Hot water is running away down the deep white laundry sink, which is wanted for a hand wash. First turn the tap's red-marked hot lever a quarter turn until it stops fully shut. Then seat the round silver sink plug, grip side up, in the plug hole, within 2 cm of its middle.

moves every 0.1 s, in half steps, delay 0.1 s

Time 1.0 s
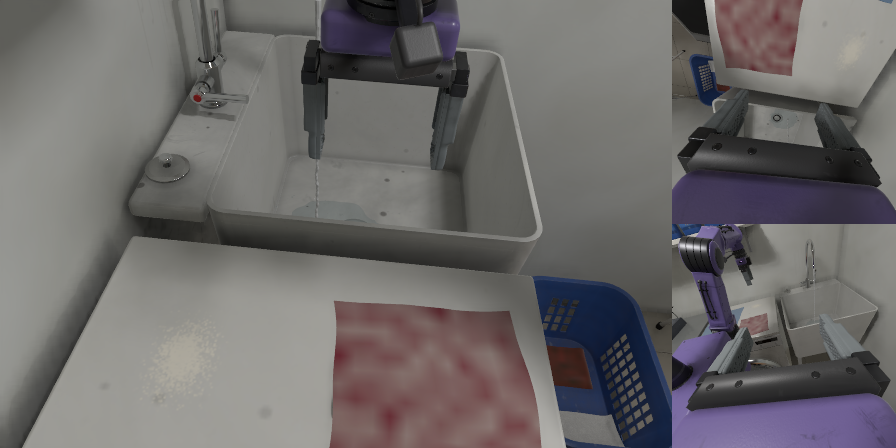C545 R675547365403518518519502598094e785583312 L511573343500600500401500511094e593527325

hold
L495510511499506502500e500506519
L485526529500514506500e502516547
L473548553498524512500e502530576
L461566574499534518500e500534582
L453578590497540522500e495536576
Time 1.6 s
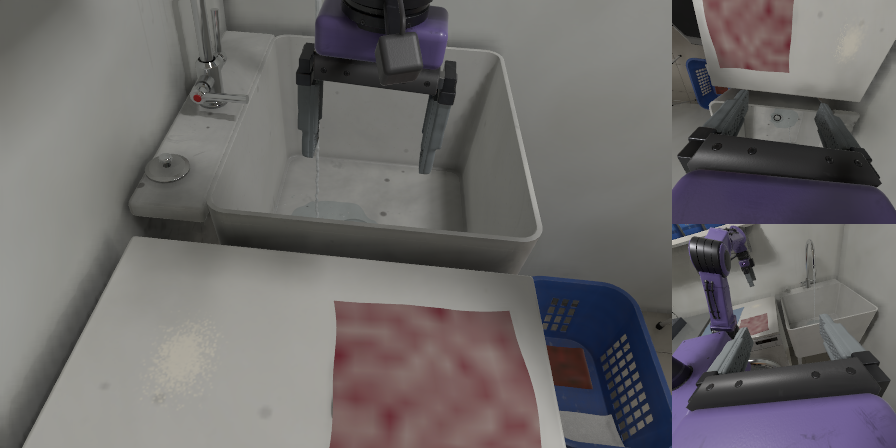C545 R675547365403518518519502598094e785583313 L508578347496600500402496518094e593529331

L449584597497546524460e493534565
L450582595496546526460e494534559
L454574588493546529460
L455566585493544531460
L458562581492544533460
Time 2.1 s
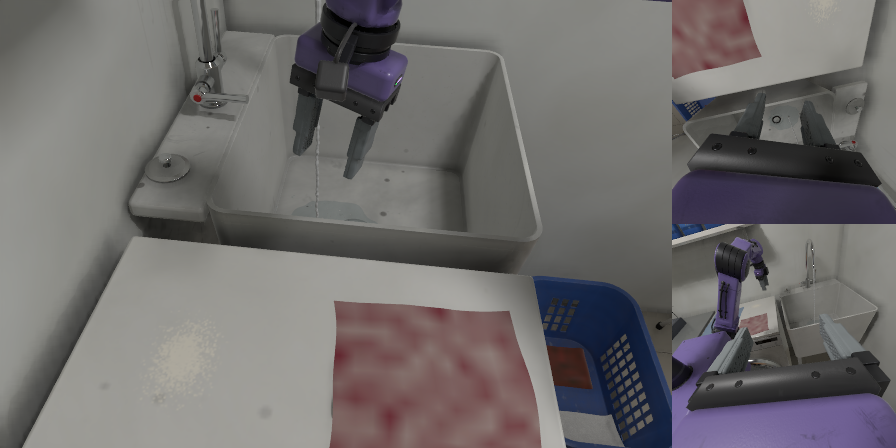C545 R675547365403519518519502598094e785583312 L499593365481598500413483546037e591535344

L461558580492544533479
L461556580492544533500
L463552581492544533500e508536542
L463548579492544533500e509538540
L464542575491542535500e511536539
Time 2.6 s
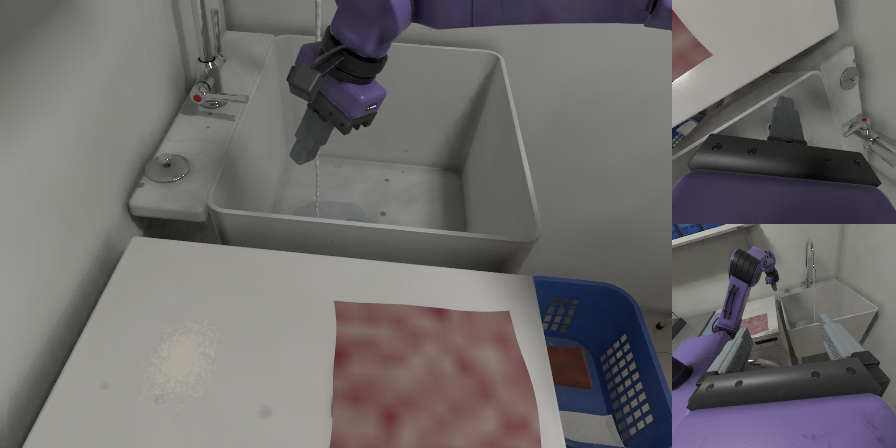C545 R675547365403518518519502598094e785583312 L491604379461592503434470569000e592541352

L467538574491542537500
L468534570493542537500
L471534568493542537500
L471532568493542537500
L473532569493540537500
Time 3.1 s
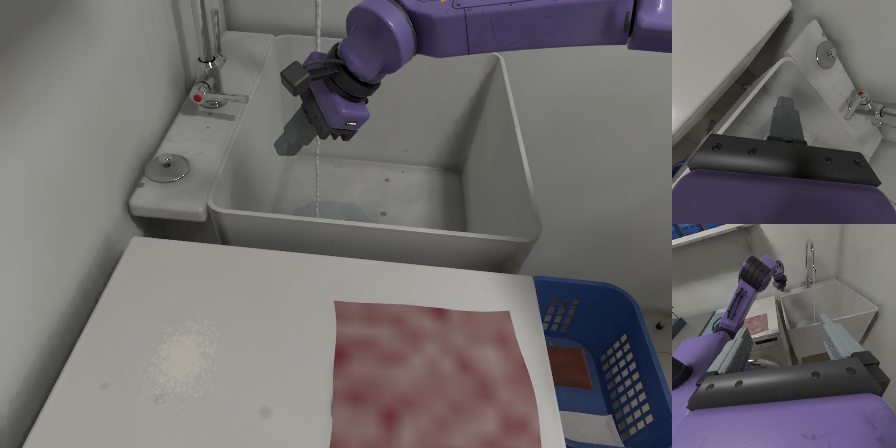C545 R675547365403518518519502598094e785583312 L485611393443581511463463585000e593548358

L473530569493540537500
L474528570493540537500
L475526568495540538500
L478524566495540538500
L479520562497542537500
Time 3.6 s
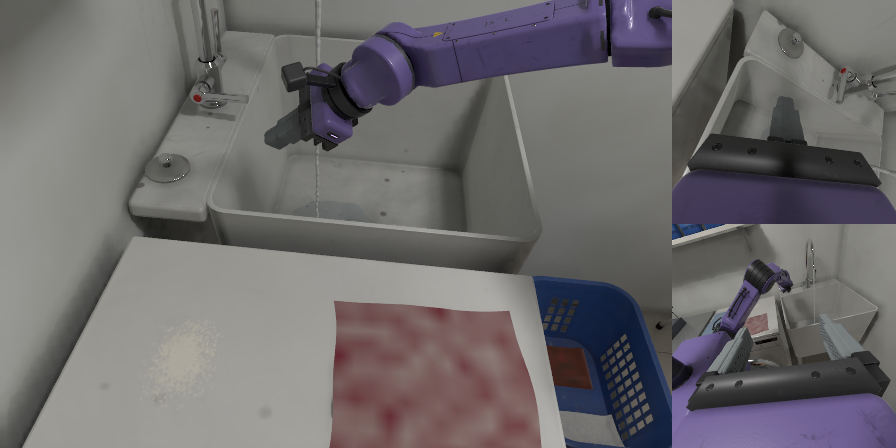C545 R676547365403518518519502598094e785583312 L480617406429567523496463593000e591551361

L479518561497542537500
L481516561497542537500e427484471
L484514564497542537500
L486514567499542537500e438510491
L488514567499542537500e445522502
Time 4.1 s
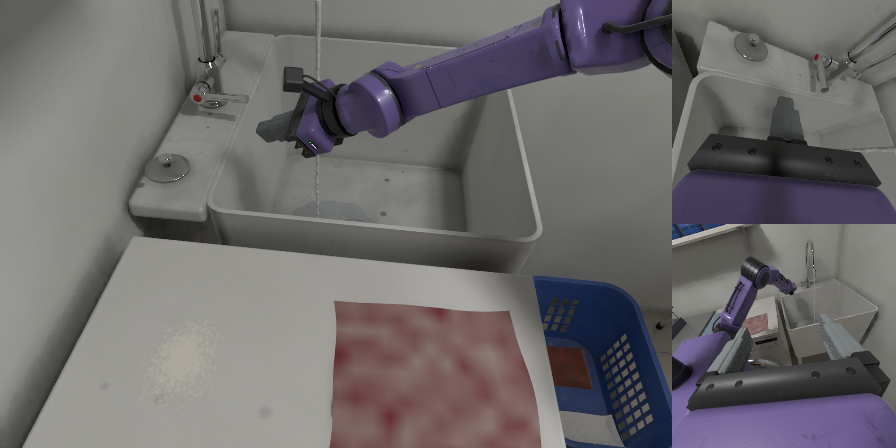C545 R675547365403518518519502598094e785583312 L475621417424551541528470591000e580549358

L489514564500540535500e455532511
L489514557498538533500e466538517
L491512550499534529500e475540520
L494510540499528523500e483536520
L498506529499520516500e490526514
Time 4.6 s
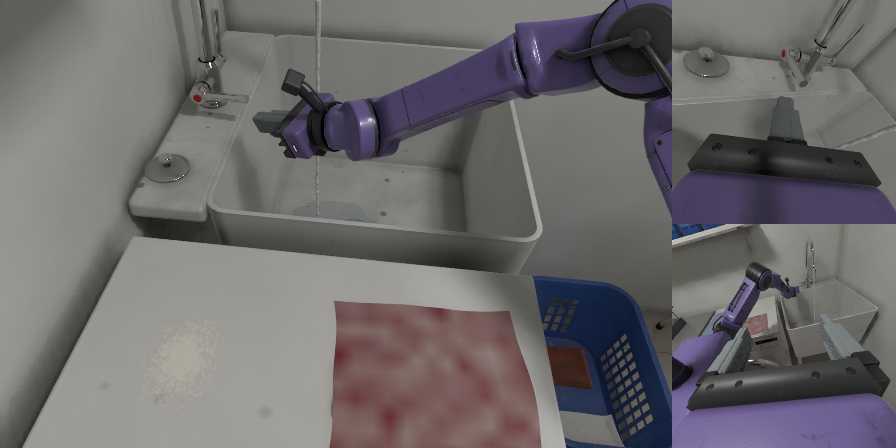C545 R675547365403518518519502598094e785583312 L473624428427535558555480581000e572555360

hold
hold
hold
hold
L497502503
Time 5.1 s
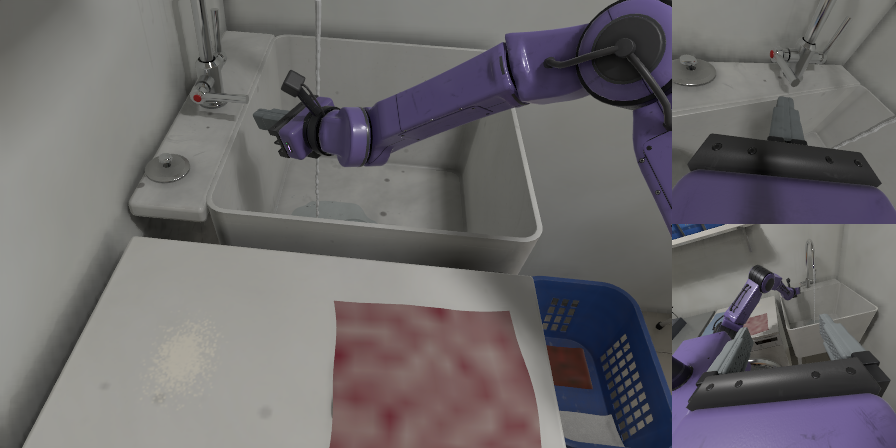C545 R675547365403518518519502598094e785583313 L473624430429531563561484577000e571558362

L483508516e492522512
L467516532e481544519
L453522544e468560522
L447524551
L450514545
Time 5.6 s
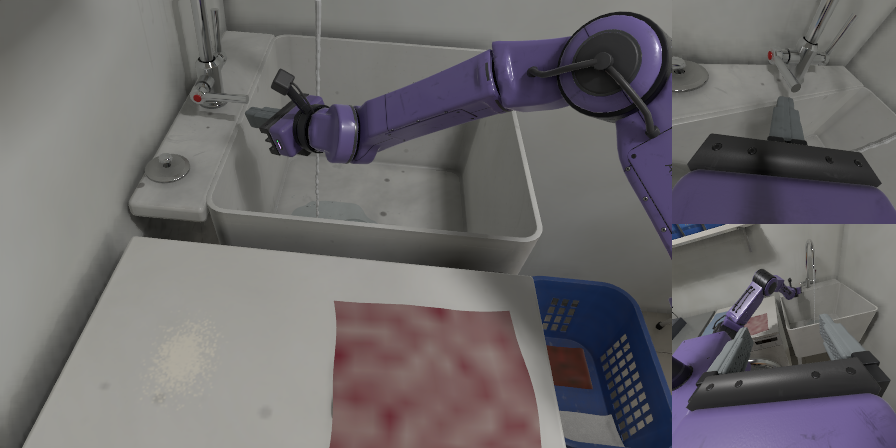C545 R676547365403518518519502598094e785583312 L468627435429531563561484577000e569563364

L459498538
L471474527
L481456519
L486442517502500501500
L485440516
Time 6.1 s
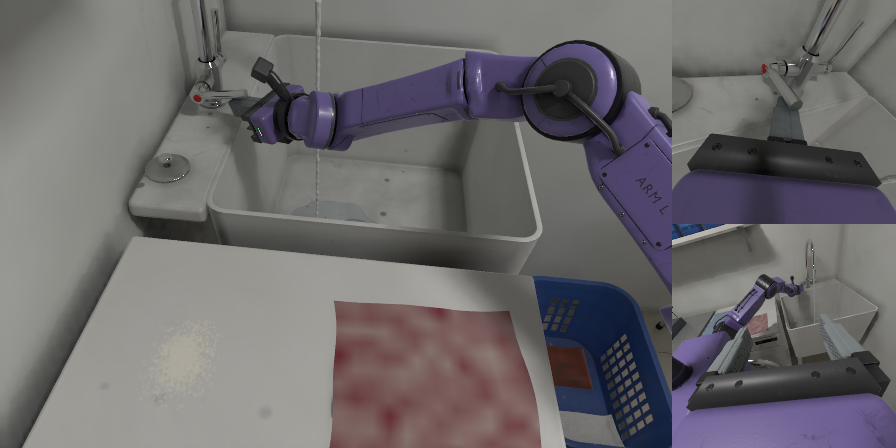C545 R675547365403518518519502598094e785583312 L461625441429531563561484577000e562570364

L481440515
L474442515
L466446515
L459452510
L454460507
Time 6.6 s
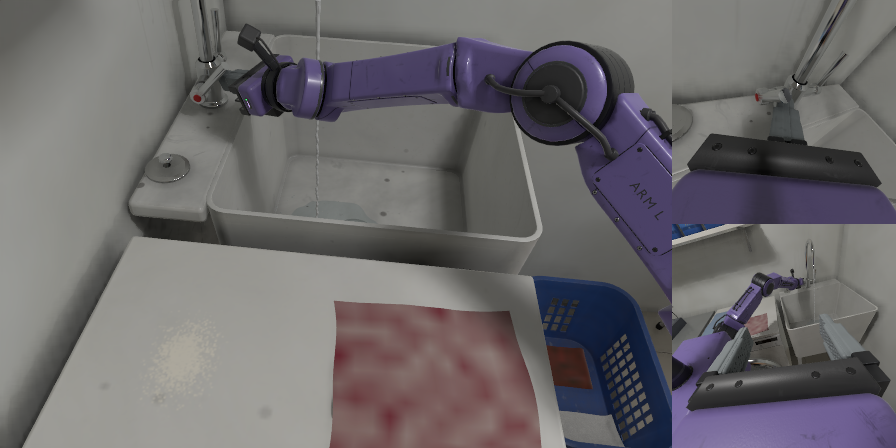C545 R676547365403518518519502598094e785583312 L457615444429531563561484577000e558568361

L453468502
L463478499
L476486497
hold
hold
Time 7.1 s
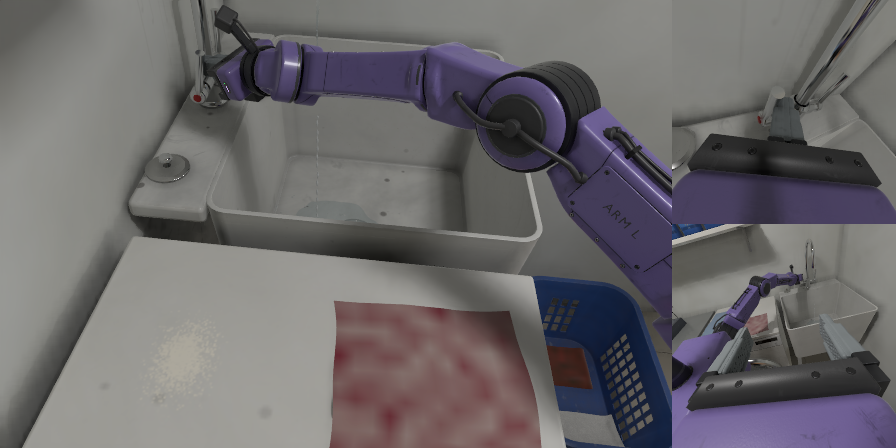C545 R675547365403519518519502598094e785583312 L450610446429531563561484577000e550571356

hold
hold
hold
hold
hold
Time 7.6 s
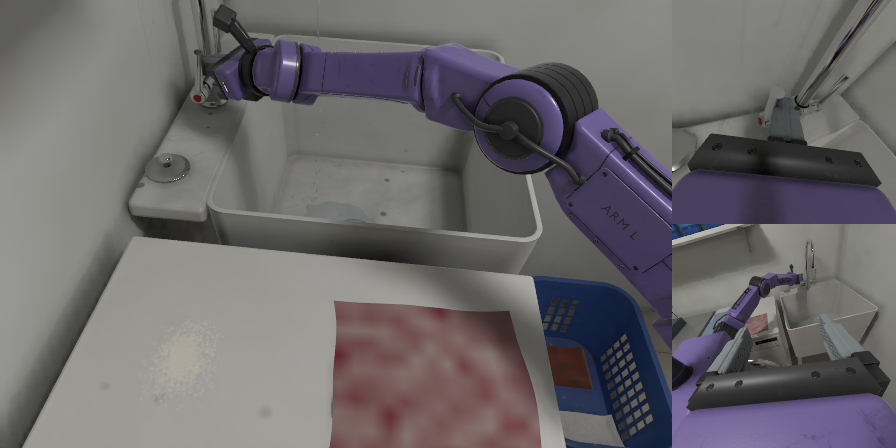C545 R675547365403519518519502598094e785583313 L450610446429531563562484577000e549572356

hold
hold
L497496495
L495496494
L491496495
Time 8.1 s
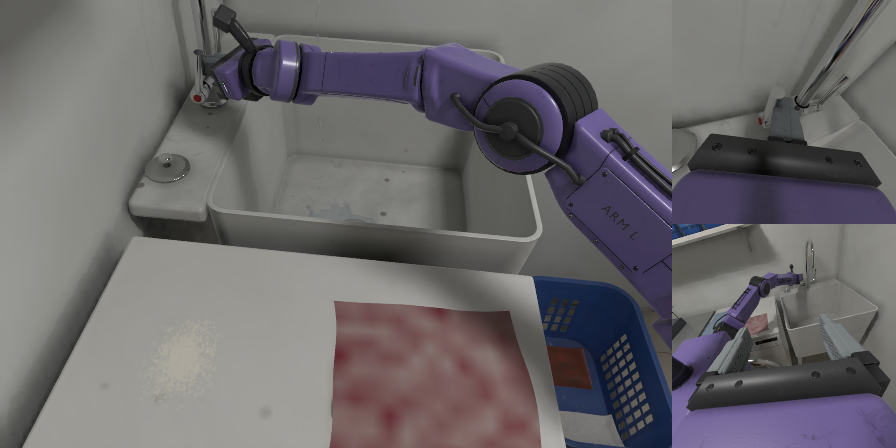C545 R675547365403519518519502598094e785583313 L450610446429531563562484577000e549572356

L487498496
L485498495
L485500495
L483500495
L483500495
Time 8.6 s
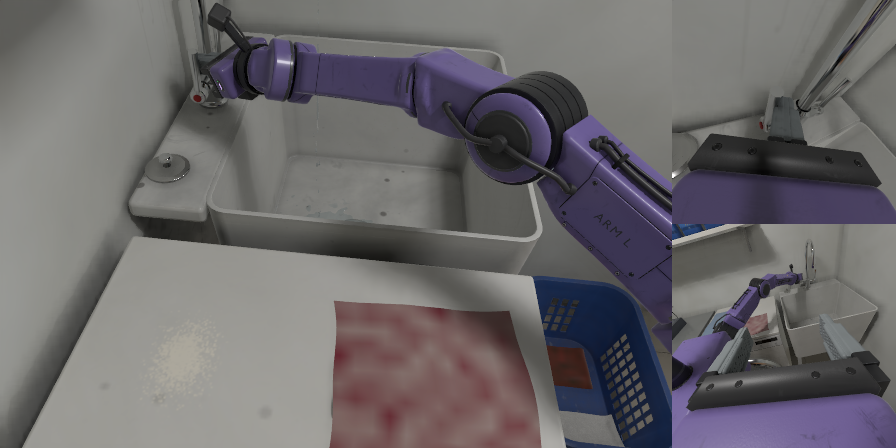C545 R676547365403518518519502598094e785583312 L448609446429531563562484577000e547574355

L482502497
L482502497
L499500498500500500500
L501500496
hold
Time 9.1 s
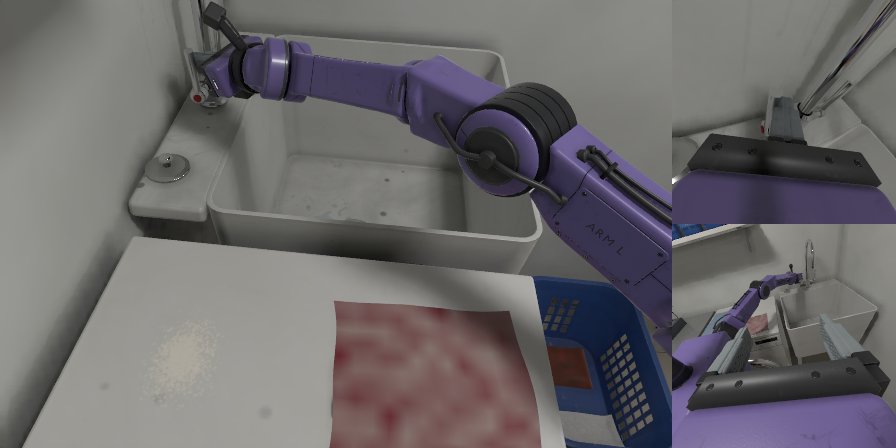C545 R676547365403518518519502598094e785583312 L446609446429531563562484577000e545577354

hold
L500502494
hold
hold
L517504486497498497500
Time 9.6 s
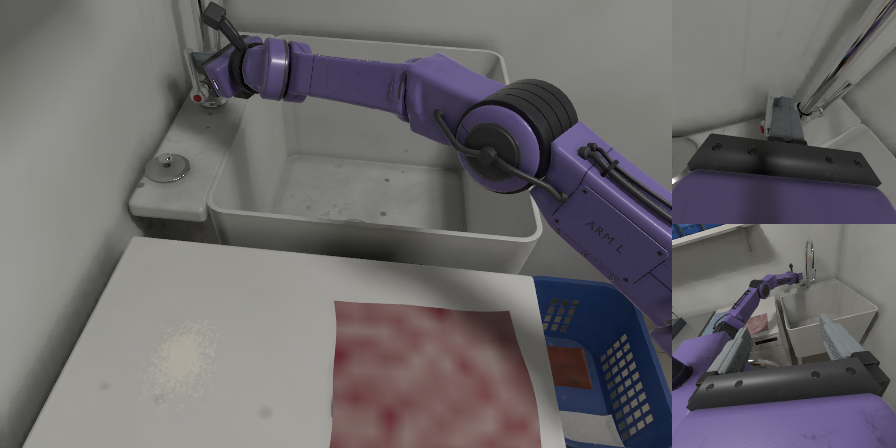C545 R675547365403519518519502598094e785583313 L446609446429531564562484577000e545576354

L539504476494496494500
L551504457488494490500
L549502442483494486540
L525510420476494482540
L498522399469492478540
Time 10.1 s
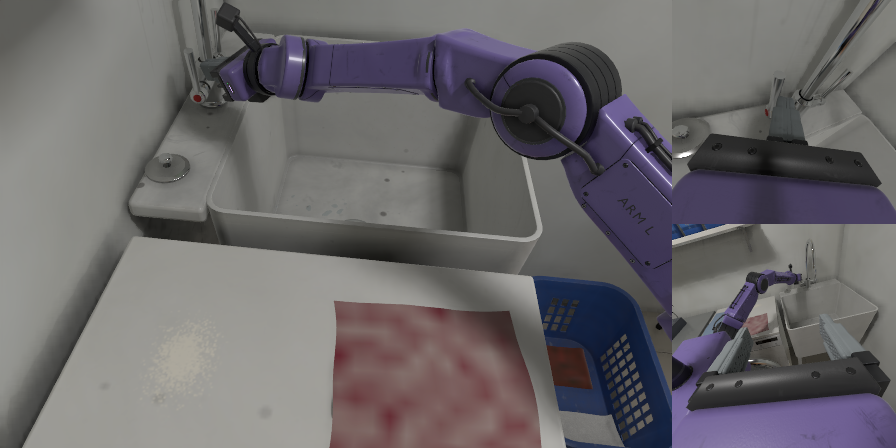C545 R676547365403518518519502598094e785583313 L453610440429538560559485579015e551566354

L471532382466492473516
L456540378463492472500
L448542384463492470500
L447542394465492472500
L452538412470494476500
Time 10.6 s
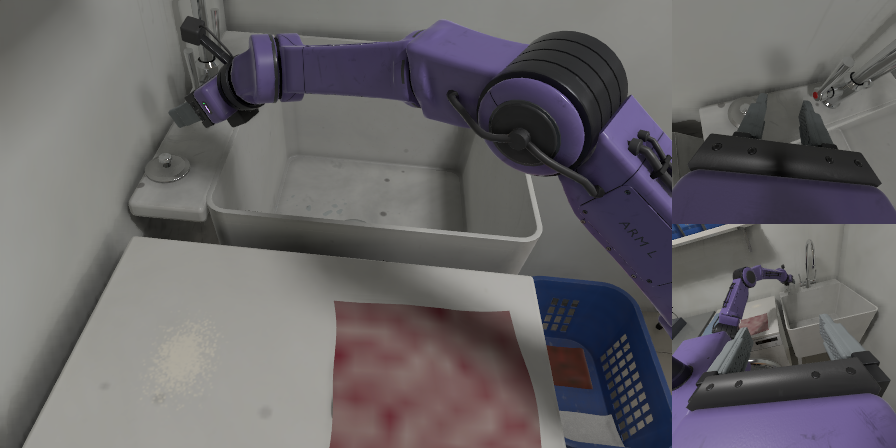C545 R676547365403518518519502598094e785583312 L447615419435561546553494584046e544558341

L459532429475494480500
L471520451483496486500
hold
L493504488
hold
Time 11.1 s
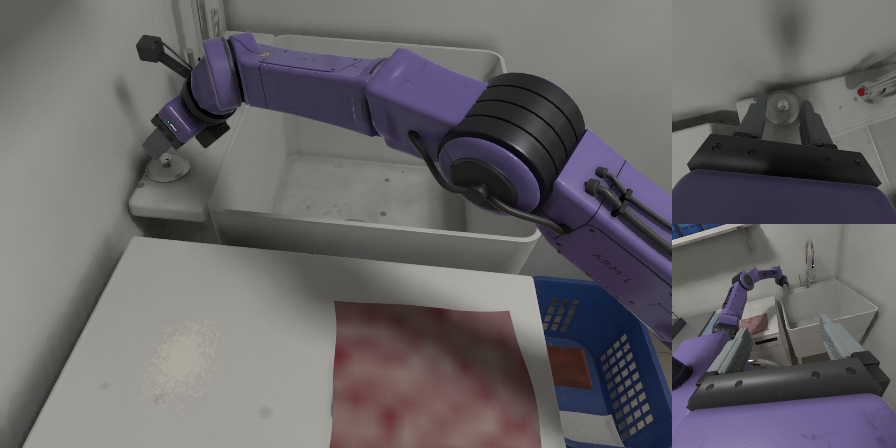C545 R675547365403519518519502598094e785583312 L441620408441573535551499586046e537565336

hold
hold
L491520508
L483538516
L475552520
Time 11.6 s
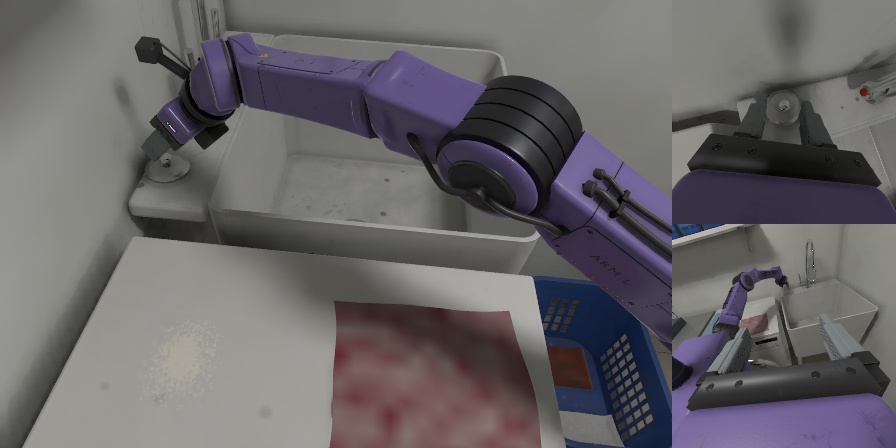C545 R676547365403518518519502598094e785583313 L440621408441573535550500586046e536565336

L473552519
L479538513500500500500
hold
hold
L499500502500500500460
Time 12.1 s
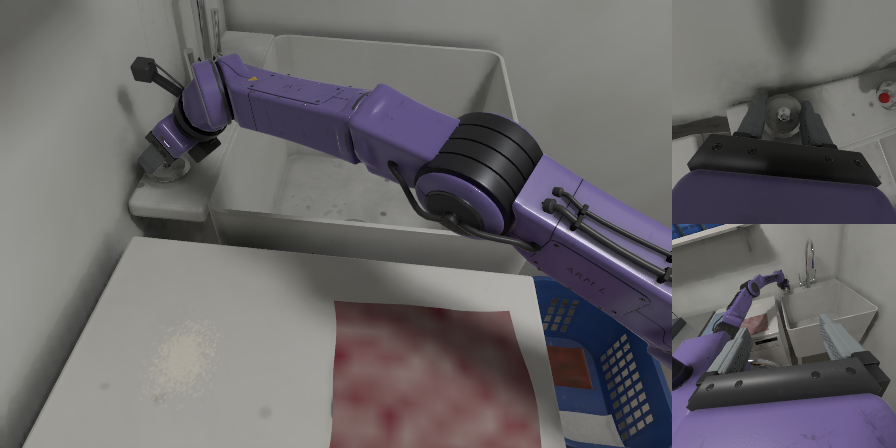C545 R675547365403519518519502598094e785583313 L436629411441573534550500586046e534577340

L500498500500500500460
L500500500500500500461
hold
L500500500
hold
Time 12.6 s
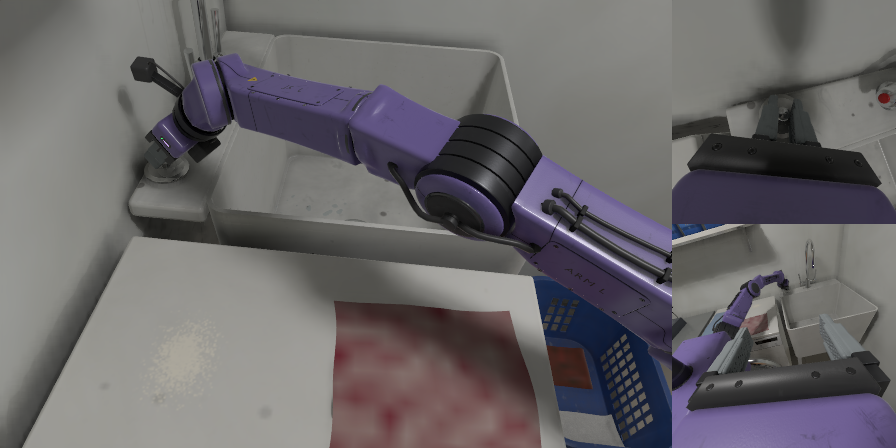C545 R675547365403518518519502598094e785583313 L436629411441573534550500586020e534577341

hold
hold
L507478498
L516458496500502500500
L540444506500504500500
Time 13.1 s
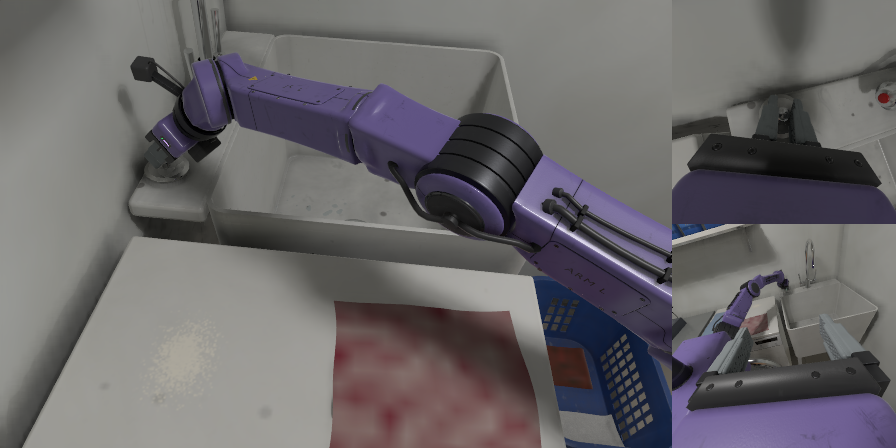C545 R675547365403519518519502598094e785583313 L436628411441573534550500586020e534577340

L568450517499508502500e534410492
L597472538498512501500
L616498552498516501500
L627516562498520499500
L632528568498522499500
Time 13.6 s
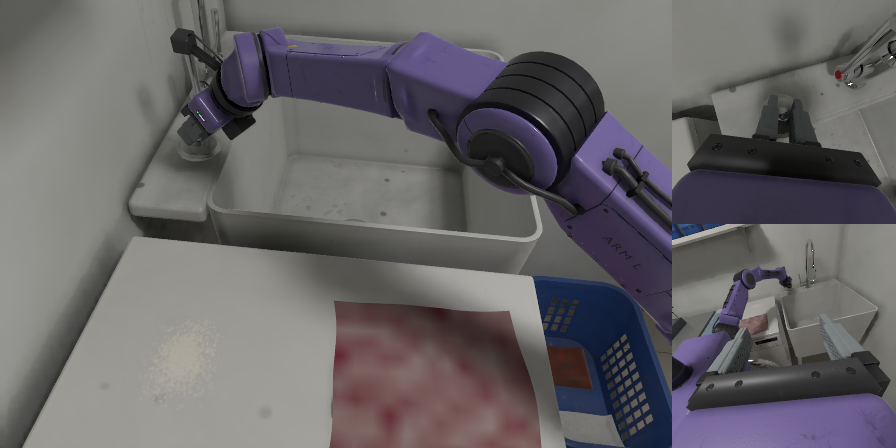C545 R676547365403518518519502598094e785583313 L451622417443573538556501583020e540562339

L635536571498522499500
L635544571498522499500
L631558570498522499500
L624570567498522499500
L615586561498518499500
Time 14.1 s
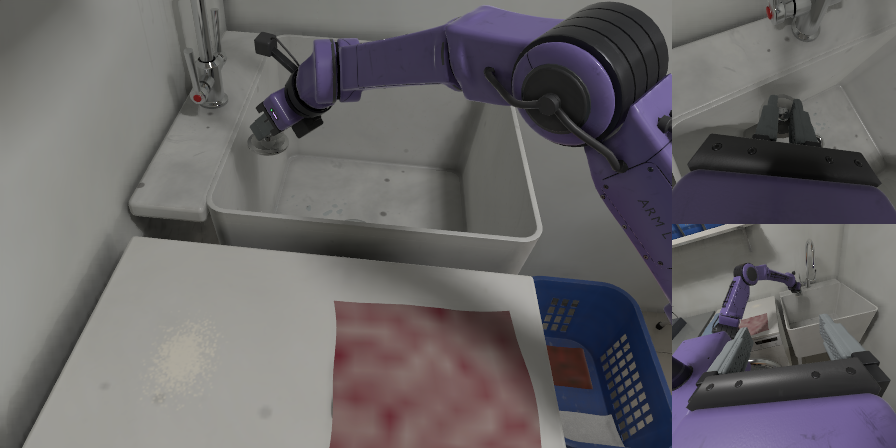C545 R675547365403518518519502598094e785583313 L476630430448573545567502574020e551554345

L608596556
L599608551501508498500
L592618547502506499500
L583626542
L576632538502506499500
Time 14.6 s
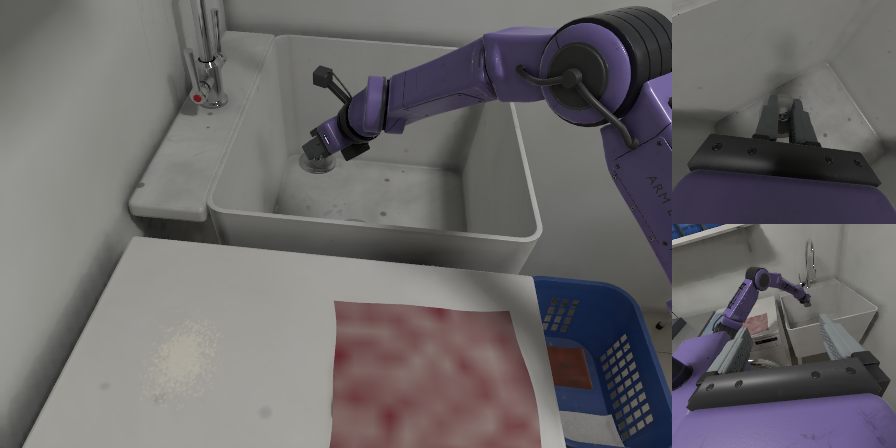C545 R676547365403519518519502598094e785583313 L496649441452573548572502569020e562559358

L570634536
L569636536
L567634535502504499500
L561634531502504499500
L550626528
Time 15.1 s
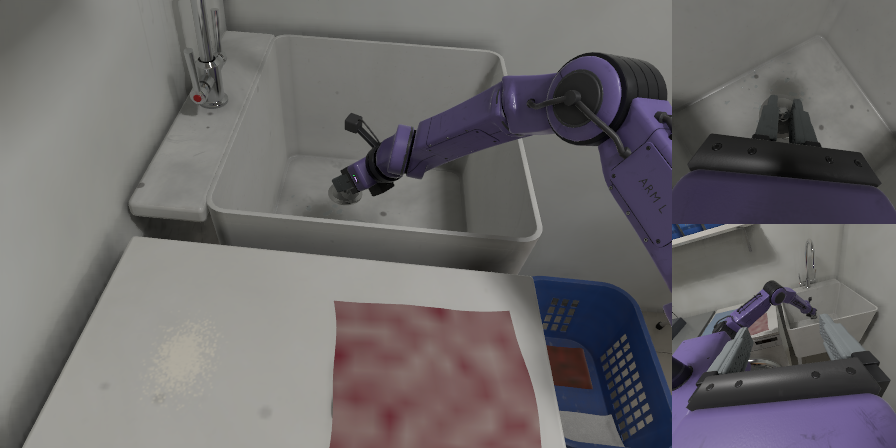C545 R675547365403519518519502598094e785583313 L509674448454573550574501567020e573576371

L535618523500504500500
L519610519
L506602514500502500500
L498590512
L493572508
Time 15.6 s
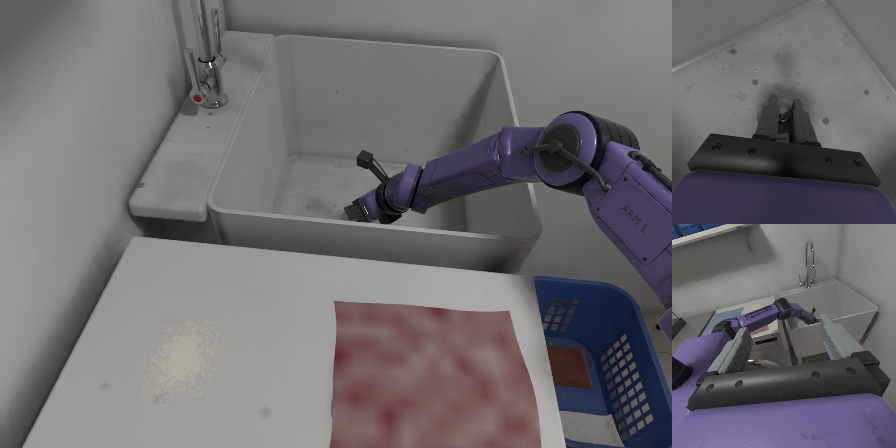C545 R676547365403519518519502598094e785583313 L515697452455573551575501566020e577597375

L494546505
hold
L498506501
hold
hold
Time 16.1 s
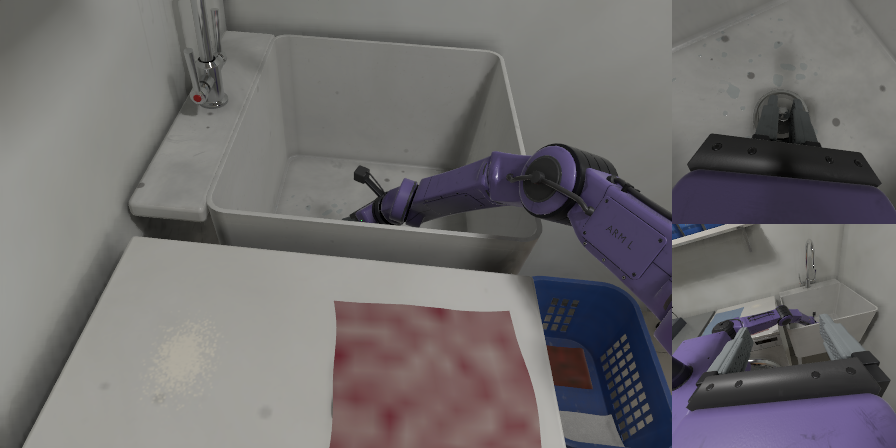C545 R675547365403518518519502598094e785583313 L514704453455573551576501566020e575608374

hold
L500500500
L500502500
L500508500
L501510502
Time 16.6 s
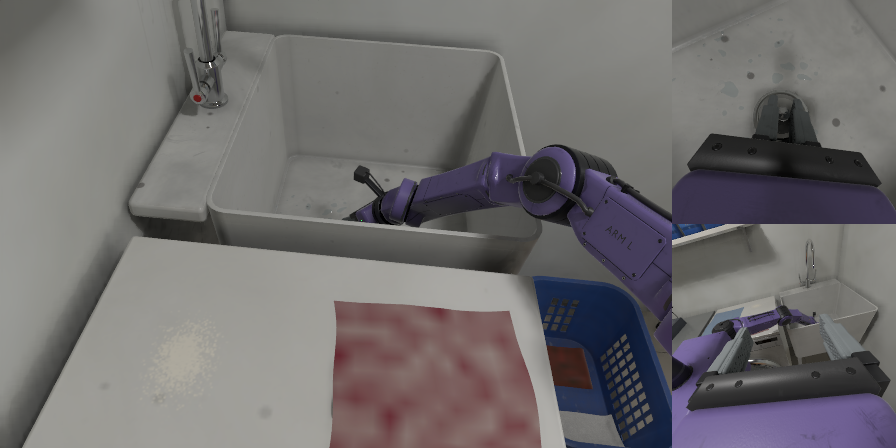C545 R675547365403518518519502598094e785583313 L514705453455573551576501566020e575608374

L501514502
L501514502
L500514500
L500512500
L500500500
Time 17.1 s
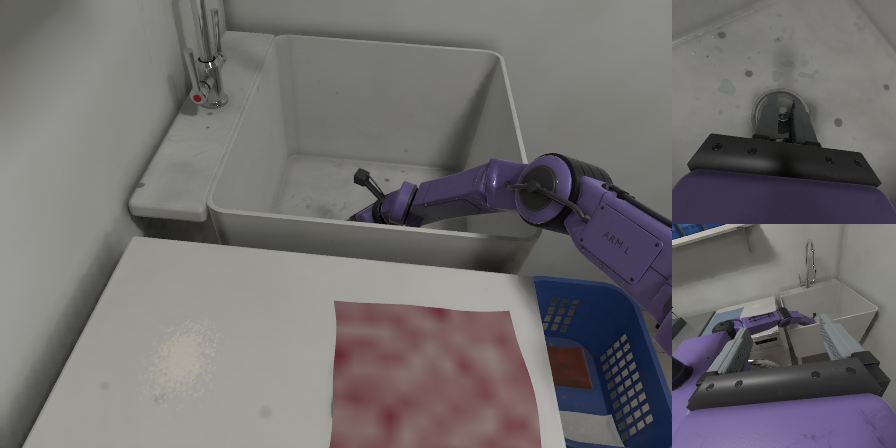C545 R676547365403518518519502598094e785583313 L514707453455573551575501566020e574611373

hold
hold
hold
hold
hold
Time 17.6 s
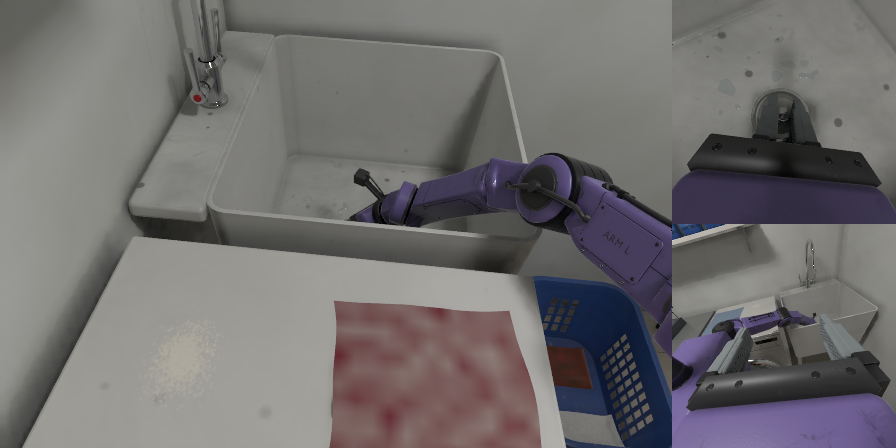C545 R676547365403518518519502598094e785583313 L514707453455573551575501566020e574611373

L500500500500500500526
hold
hold
hold
L503490497
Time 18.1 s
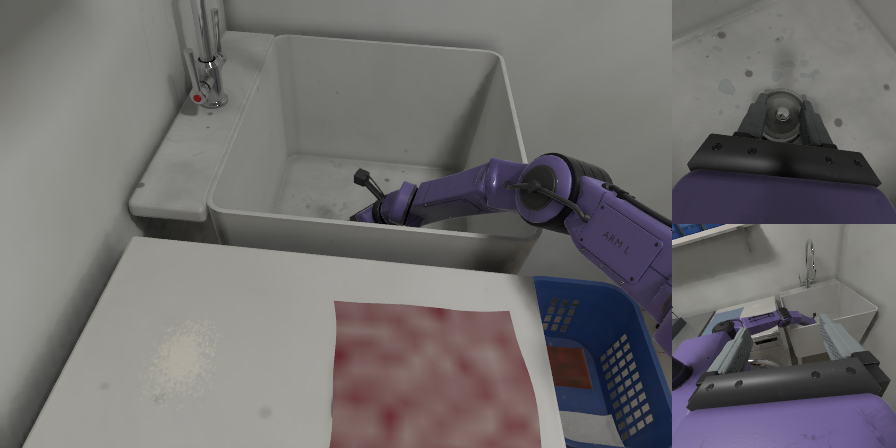C545 R675547365403518518519502598094e785583313 L514707453455573551576501566046e574611373

L509468490
L516438482
L521406473497498497500
L525382468494498494500
L523368467488496490500
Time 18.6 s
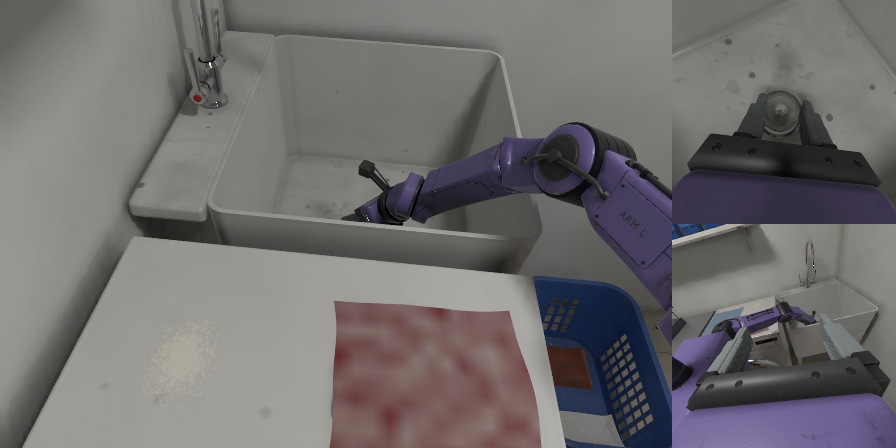C545 R675547365403518518519502598094e785583313 L516697451455573551575500566046e578601375

L526362468485496487500
L526360470482494484500
L526358470482494482500
L526358470481494481500
L526356470481494481500e460388427
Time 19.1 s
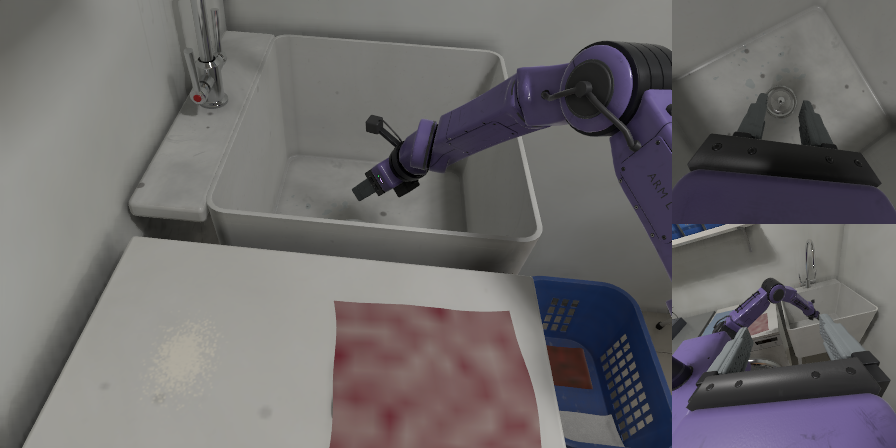C545 R675547365403518518519502598094e785583313 L521671445460581543573500568046e575572370

L526356470481494481500e466402427
L526358470481496481500e472416429
L526360470481496481500e477428432
L523370472482496482500
L520386477486496485500
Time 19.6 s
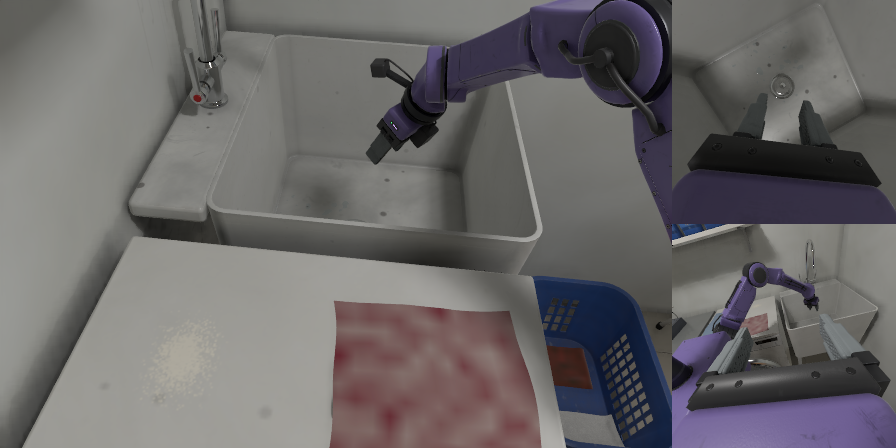C545 R675547365403518518519502598094e785583313 L525645440469590531571500571046e569553356

L516410482489496488500
L510442488
hold
L503490497497500497500
L500498500
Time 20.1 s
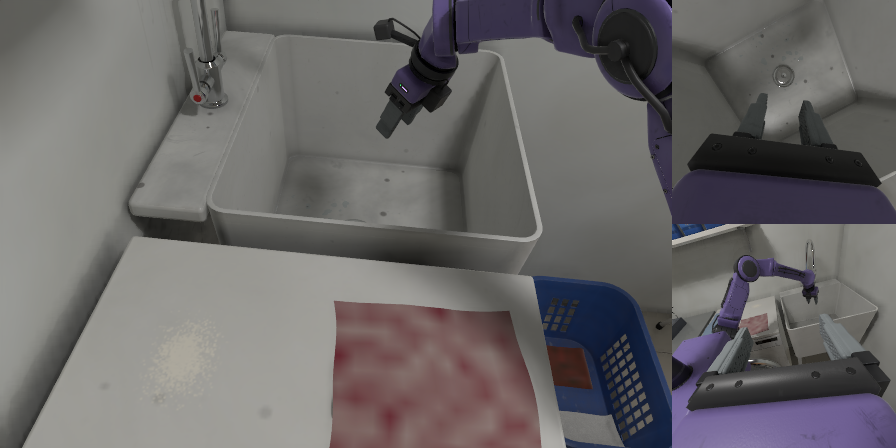C545 R676547365403518518519502598094e785583312 L528631437474593526569500572046e567546349

hold
hold
hold
hold
hold
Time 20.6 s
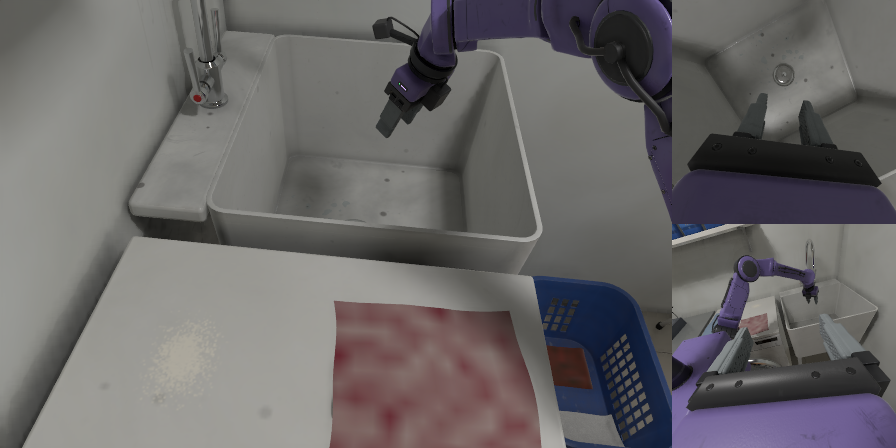C545 R675547365403518518519502598094e785583312 L528631437474593525569500572046e566546349

hold
hold
hold
hold
hold
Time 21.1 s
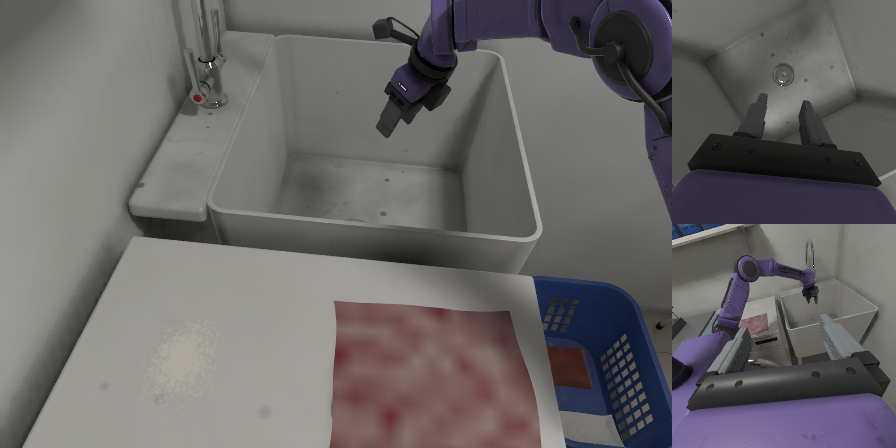C545 R675547365403518518519502598094e785583312 L528631437474593525569500572046e566546349

hold
hold
hold
hold
hold
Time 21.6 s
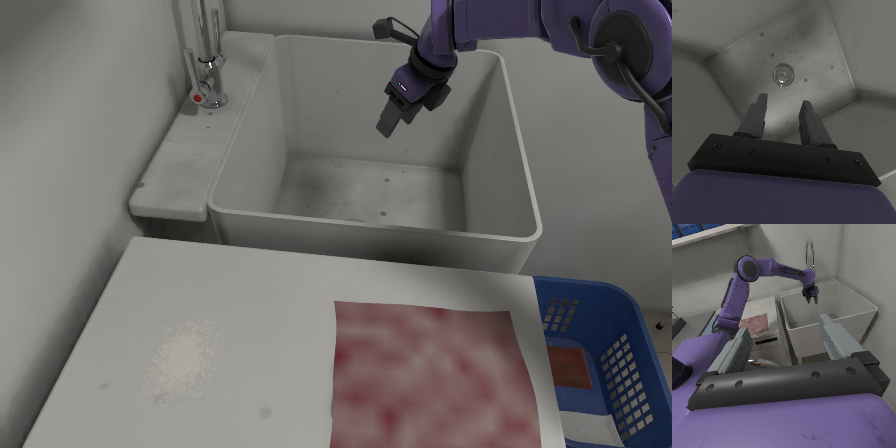C545 R675547365403518518519502598094e785583312 L528631437474593525569500572046e566546349

done
